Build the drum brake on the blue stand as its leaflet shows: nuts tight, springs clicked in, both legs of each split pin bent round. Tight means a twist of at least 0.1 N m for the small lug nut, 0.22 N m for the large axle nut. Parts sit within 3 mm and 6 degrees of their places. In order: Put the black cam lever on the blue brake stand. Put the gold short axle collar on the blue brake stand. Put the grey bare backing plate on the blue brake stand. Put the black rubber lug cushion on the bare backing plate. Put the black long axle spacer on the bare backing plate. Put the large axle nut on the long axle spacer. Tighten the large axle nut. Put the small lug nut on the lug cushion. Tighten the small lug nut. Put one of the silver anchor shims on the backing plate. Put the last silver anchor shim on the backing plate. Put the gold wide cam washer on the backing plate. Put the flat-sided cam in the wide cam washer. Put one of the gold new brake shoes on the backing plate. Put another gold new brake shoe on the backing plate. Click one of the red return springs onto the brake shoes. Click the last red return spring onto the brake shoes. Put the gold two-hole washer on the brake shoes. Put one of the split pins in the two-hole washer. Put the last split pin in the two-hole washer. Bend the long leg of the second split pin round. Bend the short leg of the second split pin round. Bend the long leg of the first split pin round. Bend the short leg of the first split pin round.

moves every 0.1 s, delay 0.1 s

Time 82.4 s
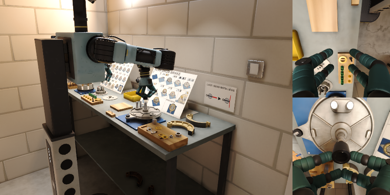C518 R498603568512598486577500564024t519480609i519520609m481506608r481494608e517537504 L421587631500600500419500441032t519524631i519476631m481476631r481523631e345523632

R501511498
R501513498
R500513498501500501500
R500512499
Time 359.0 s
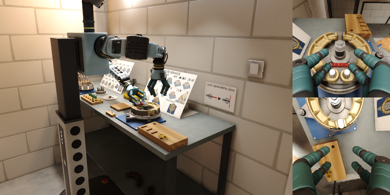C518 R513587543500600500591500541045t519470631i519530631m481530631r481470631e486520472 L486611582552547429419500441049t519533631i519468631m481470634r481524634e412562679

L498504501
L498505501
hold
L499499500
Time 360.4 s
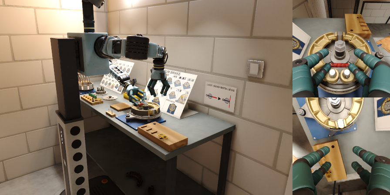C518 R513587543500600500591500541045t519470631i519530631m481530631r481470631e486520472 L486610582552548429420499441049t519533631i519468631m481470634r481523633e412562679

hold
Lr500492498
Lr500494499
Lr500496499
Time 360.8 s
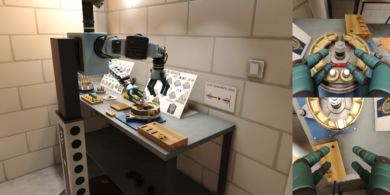C518 R513587543500600500591500541045t519470631i519530631m481530631r481470631e486520472 L486610583552548429420499441049t519533631i519468631m481472634r481520633e412562680

Lm500503500r500498500
Lm500499500r500499500
Lt500502500i500498500m500498500r500502500e499503498
Lt500505500i500495500m500496499r500504499e493510496
Lt500502500i500498500e486518493
Lt500498500i500502500r500504500e481524490
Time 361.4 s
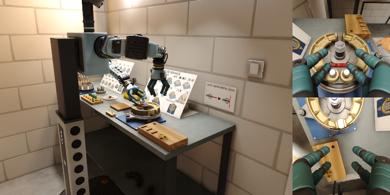C518 R513587543500600500591500541045t519470631i519530631m481530631r481470631e486520472 L486610582552548429419499441055t519536631i519465631m481468633r481523632e411564679

L499498500i500503500e480524489
L498494500m500499500e484516493
L497488506501500500500m500498500r500502500e491503501
L496483518503501502500m500496499r500510499e495487513
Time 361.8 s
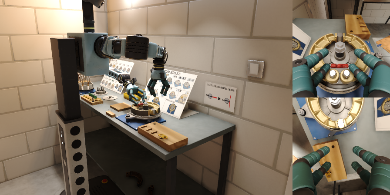C518 R513587543500600500591500541045t519470631i519530631m481530631r481470631e486520472 L486608582552548429419499441050t519533631i519467631m481467633r481525632e405569677

L496482534507502504500m500498499r500509499e497473524
L494487550510502506500m500500499r500506499e495462530
L493493562512503507500m500502499e492456532
L492498569514504508500e487458529
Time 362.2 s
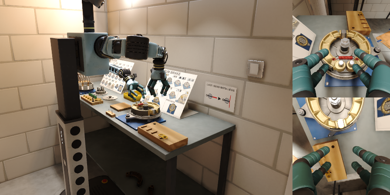C518 R513587543500600500591500541045t519470631i519530631m481530631r481470631e486520472 L484604599547558434418501443049t519533631i519467631m481466632r481533631e403560685

L493501572515504508500e485462524
L492503573515504508500
L492504574515504509500r500499500
L492504575516504509500
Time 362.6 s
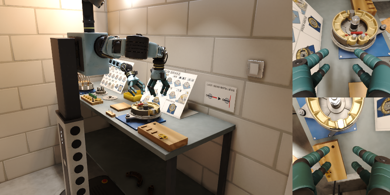C518 R513587543500600500591500541045t519470631i519530631m481530631r481470631e486520472 L482606619540571442416503446049t519533631i519467631m481467631r481533631e398549692

L492504576516504509500
L492505576516504509500
L493505576516504509500
L493504576516504509500
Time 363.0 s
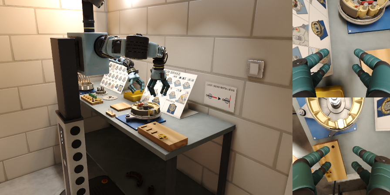C518 R513587543500600500591500541045t519470631i519530631m481530631r481470631e486520472 L480607643530583453413504450049t519533631i519467631m481467631r481532631e394543694

L492504576516504509500
L492505575516504510500
L492505575516504510500
L493505575517503509500
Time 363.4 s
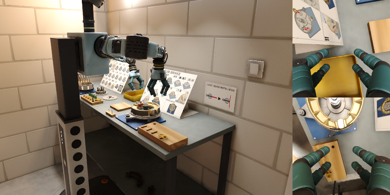C518 R512587543500600500591500541045t519470631i519530631m481530631r481470631e486520472 L478610670519593468410503456049t519533631i519467631m481467631r481532631e393540695

L492506575517503509500
L492506575517504509500
L492508573516504509500
L492511571516504508500
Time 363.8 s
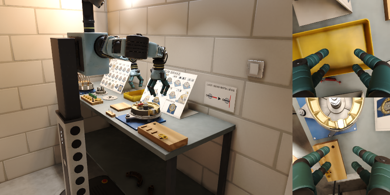C518 R512587543500600500591500541045t519470631i519530631m481530631r481470631e486520472 L475612693509598483408501460049t519533631i519467631m481467631r481532631e396538695

L493516566515503508500
L493523560514502507500
L494530551512502506500
L495536537510502504500
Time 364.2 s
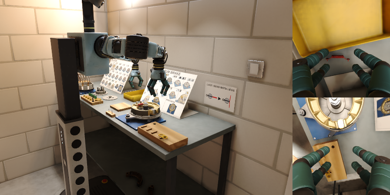C518 R512587543500600500591500541045t519470631i519530631m481530631r481470631e486520472 L474618710502600495407500462049t519533631i519467631m481467631r481532631e402539694

L496535524507501503500e522507491
L498525512505501501500e516501494
hold
hold
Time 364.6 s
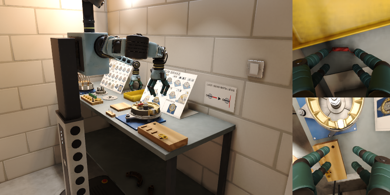C518 R513587543500600500591500541045t519470631i519530631m481530631r481470631e486520472 L473627716499600501407499463049t519533631i519467631m481467631r481532631e407541691

hold
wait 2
L499499500
hold
hold
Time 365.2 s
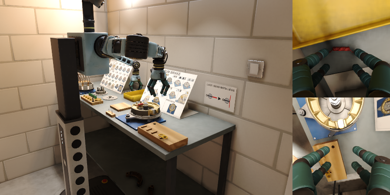C518 R513587543500600500591500541045t519470631i519530631m481530631r481470631e486520472 L473627717499600501407500464049t519533631i519467631m481467631r481532631e408541691

L500499500
hold
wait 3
L498500500500499500500
L498502500501499501500
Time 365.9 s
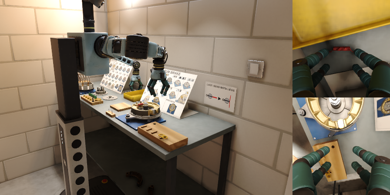C518 R513587543500600500591500541045t519470631i519530631m481530631r481470631e486520472 L473627717499600502407500463049t519533631i519467631m481467631r481532631e408541691

L498504501502499501500
L498506500502499501500
L498506501502498501500
L498506500
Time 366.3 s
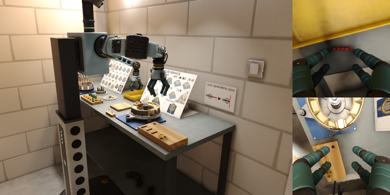C518 R513587543500600500591500541045t519470631i519530631m481530631r481470631e486520472 L473629717498600503407500462049t519533631i519467631m481467631r481532631e409542691

L498506500
L498506500501499500500
L499506500
L499507500
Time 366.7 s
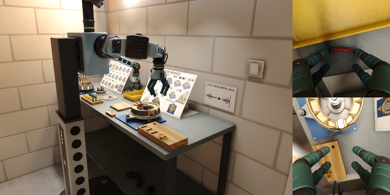C518 R512587543500600500591500541045t519470631i519530631m481530631r481470631e486520472 L473631717498600504408499461049t519533631i519467631m481467631r481532631e409543690

L499507500
L499507500
L499506499
L499506499
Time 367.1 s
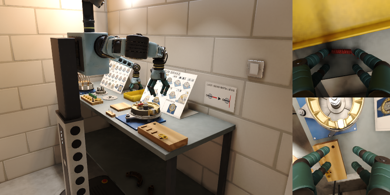C518 R513587543500600500591500541045t519470631i519530631m481530631r481470631e486520472 L473633717498600504408500461049t519533631i519468631m481467631r481532631e410544690

L499499499
hold
L499499500
hold
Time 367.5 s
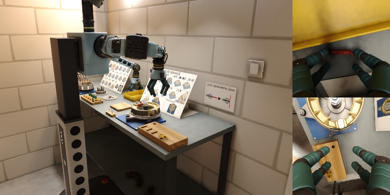C518 R513587543500600500591500541045t519470631i519530631m481530631r481470631e486520472 L473633717498600504408500461049t519533631i519468631m481467631r481532631e410544690

hold
Li500499501
hold
Lt500494500
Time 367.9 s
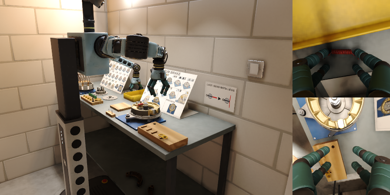C518 R512587543500600500591500541045t519470631i519530631m481530631r481470631e486520472 L473633717498600504408500461049t519533631i519468631m481467631r481532631e410544690

Lt500488501i500506500
Lt500488501i500508501
Lt500487500
Lt499486499i500506500
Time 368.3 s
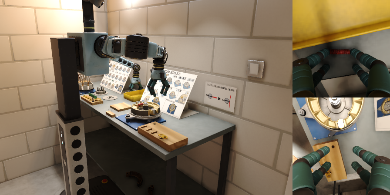C518 R512587543500600500591500541045t519470631i519530631m481530631r481470631e486520472 L473633717498600504408500461039t519524633i519469632m481467631r481532631e410543690

Lt499486498
Li500509499
Lt500491498i500513498
hold
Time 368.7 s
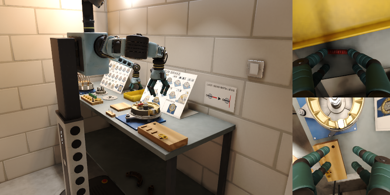C518 R512587543500600500591500541045t519470631i519530631m481530631r481470631e486520472 L473632717498600504408499461037t518519633i519466633m481467631r481532631e410543690

hold
L499498500
L499494500
L499490500500500500500
L499488499
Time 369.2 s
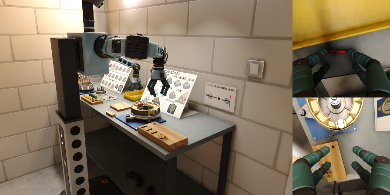C518 R513587544500600500591500541045t519470631i519530631m481530631r481470631e486520472 L473631717498600504408499461037t518519633i519466633m481467631r481532631e409543690

L498490499
hold
hold
hold
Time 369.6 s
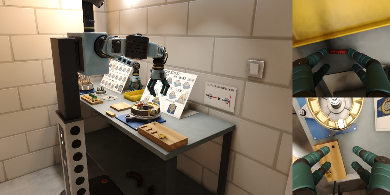C518 R513587543500600500591500541045t519470631i519530631m481530631r481470631e486520472 L473629717497600504408499461037t518519633i519466633m481467631r481532631e409541691

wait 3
L499499499
hold
L499500499
hold
hold
L499486499
L499472499
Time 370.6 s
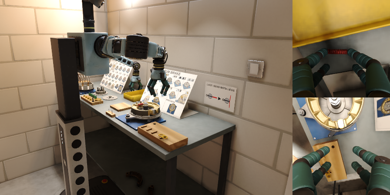C518 R513587543500600500591500541045t519470631i519530631m481530631r481470631e486520472 L473629717497600504408499461037t518519633i519466633m481467631r481532631e408541691

L499460497500497500500
L498458492500493500500
L498467479500481500500
L497479467500469500500
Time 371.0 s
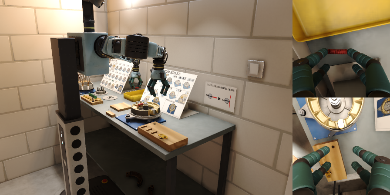C518 R512587543500600500591500541045t519470631i519530631m481530631r481470631e486520472 L473617715498600504411500454037t518519633i519466633m481467631r481532631e404535694

L497489457499460501500
L497496452499455501500
L497499451499454500500
L497501450500453500500
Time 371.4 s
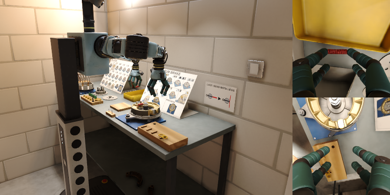C518 R513587543500600500591500541045t519470631i519530631m481530631r481470631e486520472 L472614699496600502445500416037t518519633i519466633m481467631r481532631e402534695

L497502450500453500500
L498503450500453500500e506502498
L499503451499453500500e506502498
L500503451499453500500e509503497
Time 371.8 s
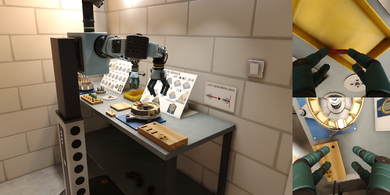C518 R512587543500600500591500541045t519470631i519530631m481530631r481470631e486520472 L472615683495600500494500400037t518519633i519466633m481467631r481532631e402535694

L502503451499453500500
L503503451500453500500
L505503452500453500500
L506503452500453500500
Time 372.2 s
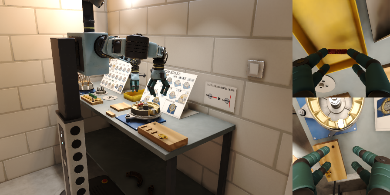C518 R513587543500600500591500541045t519470631i519530631m481530631r481470631e486520472 L473616668495600498544500410037t518519633i519466633m481467631r481532631e406537693

L508503453499453500500
L509503453499453500500
L511503453499453500500
L513503453500453500500
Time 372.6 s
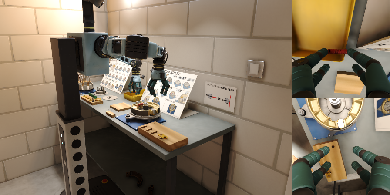C518 R513587543500600500591500541045t519470631i519530631m481530631r481470631e486520472 L476617655497600496579500438037t518519633i519466633m481467631r481532631e412540690

L514504453500454500500
L515504453500454500500
L515505453500453500500e527511479
L516507454500453499500
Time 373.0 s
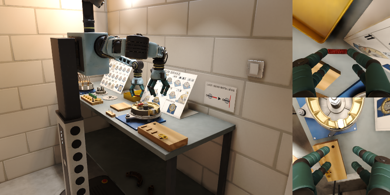C518 R513587543500600500591500541045t519470631i519530631m481530631r481470631e486520472 L481619640499600495599501485037t518519633i519466633m481467631r481532631e420544684

L516512454500453499500
L515517455500455499500
L513524462500461500500
L509529471500470500500
